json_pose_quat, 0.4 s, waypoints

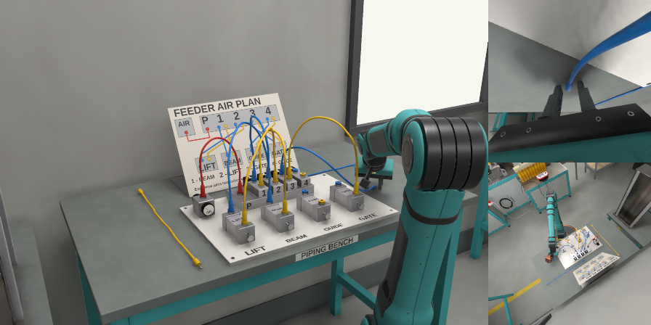R 484 -197 19, 47 -34 -82, 58 81 0, 29. Camera -724 596 623, 90 -27 -35, -29 -96 -3
{"arm": {"position": [0.484, -0.197, 0.019], "rotation": [0.286, 0.291, 0.908, -0.093], "gripper": 0.029}}

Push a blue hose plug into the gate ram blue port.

{"arm": {"position": [0.485, -0.196, 0.019], "gripper": 0.003}}
